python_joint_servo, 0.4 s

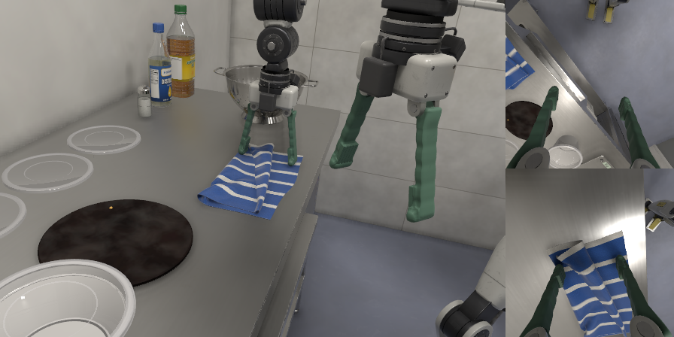R joints 122 63 -117 107 -68 -4 92, 477 -464 17, 1 0 -100, -65 76 0, 105. L joints 132 -7 -104 68 -81 19 164, 586 -27 184, 0 0 -100, 0 100 0, 124. Torso joints 459. Camera 949 301 421, -44 -78 -45, -88 46 7
right.servo_j([2.134, 1.106, -2.041, 1.869, -1.180, -0.078, 1.601])
right.gripper.move(0.105)
left.servo_j([2.303, -0.117, -1.812, 1.186, -1.415, 0.338, 2.869])
left.gripper.move(0.124)
torso.move(0.459)

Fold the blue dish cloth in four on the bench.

right.servo_j([2.209, 1.119, -2.050, 1.901, -1.228, -0.045, 1.621])
left.servo_j([2.306, -0.119, -1.812, 1.182, -1.417, 0.340, 2.867])
